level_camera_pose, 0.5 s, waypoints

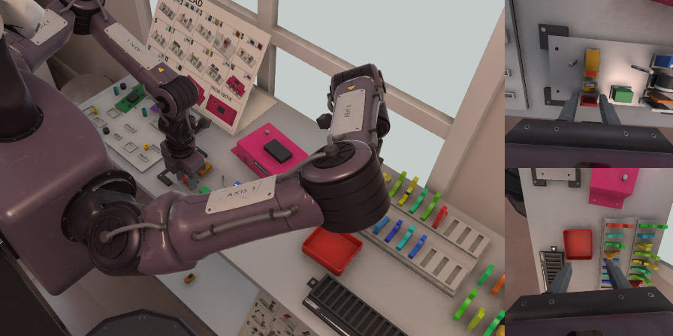R 205 835 628, 0 100 0, 59 0 81, 60. L -169 1002 779, 0 100 1, 73 0 -68, 37. Base. Camera 1038, 0 77 63, 100 0 0
R551709407500600500559500581060 L458751445500600501573500432037 B500500500

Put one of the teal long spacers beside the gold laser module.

L458751445500600501573500432034
